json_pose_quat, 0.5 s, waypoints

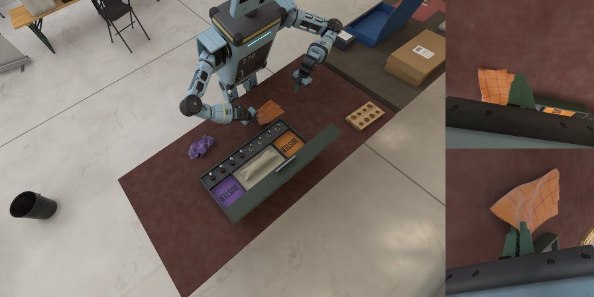R 311 -164 856, 0 65 -76, 1 76 65, 3. L 360 134 936, 0 -19 -98, 100 0 0, 0. Base. Camera 887 -754 2036, -40 21 -89, 60 79 -9
{"right": {"position": [0.311, -0.164, 0.856], "rotation": [0.001, 0.004, 0.939, 0.344], "gripper": 0.003}, "left": {"position": [0.360, 0.134, 0.936], "rotation": [0.067, 0.703, 0.705, -0.067], "gripper": 0.000}, "base": [0.000, 0.000, 0.000]}

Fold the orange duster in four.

{"right": {"position": [0.311, -0.198, 0.837], "rotation": [0.003, 0.004, 0.924, 0.383], "gripper": 0.000}, "left": {"position": [0.346, 0.093, 0.917], "rotation": [0.064, 0.704, 0.705, -0.062]}}
